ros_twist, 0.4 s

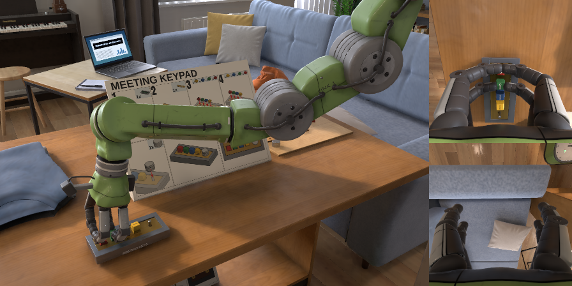R 387 -733 208, 0 0 -100, 0 100 0, 126, tips 18 -74 147, 18 74 147, -18 74 147, -18 -74 147. L 287 694 36, 0 22 -98, 100 0 0, 0, tips 18 7 130, 18 -4 130, -18 -13 130, -18 13 131. Base. Camera -363 841 574, 75 -48 -46, -53 -85 1

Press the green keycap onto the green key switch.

right_twist: {linear: {x: 0.000, y: -0.001, z: -0.001}, angular: {x: 0.00, y: 0.00, z: 0.00}}
right_gripper: {position: 0.126}
right_thumb: {thumb_x: 0.000, thumb_y: 0.000, thumb_z: 0.000}
right_index: {index_x: 0.000, index_y: 0.000, index_z: 0.000}
right_middle: {middle_x: 0.000, middle_y: 0.000, middle_z: 0.000}
right_ring: {ring_x: 0.000, ring_y: 0.000, ring_z: 0.000}
left_twist: {linear: {x: -0.004, y: -0.001, z: -0.010}, angular: {x: 0.00, y: 0.00, z: 0.00}}
left_gripper: {position: 0.000}
left_thumb: {thumb_x: 0.000, thumb_y: 0.000, thumb_z: 0.000}
left_index: {index_x: 0.000, index_y: 0.000, index_z: 0.000}
left_middle: {middle_x: 0.000, middle_y: 0.000, middle_z: 0.000}
left_ring: {ring_x: 0.000, ring_y: 0.000, ring_z: 0.000}
cmd_vel: {linear: {x: 0.000, y: 0.000}, angular: {z: 0.000}}
